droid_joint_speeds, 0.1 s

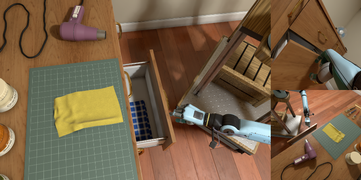R joints -68 113 -46 126 -21 1 158, 606 -256 517, 16 -59 -79, 21 -77 61, 25, tips 15 19 124, 14 74 125, 6 44 74, -10 40 66, -22 39 60. Torso joints 481. Camera 973 -277 1425, -37 -21 -90, -57 82 5

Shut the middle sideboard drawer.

[0.66, -0.40, -0.18, 0.01, 0.45, -0.47, -0.97, 0.87, 0.000, 0.035, 0.000, 0.003, -0.036, -0.004, 0.000, 0.000, 0.000, 0.000, 0.000, 0.000, 0.000, 0.000, 0.000, -0.002]
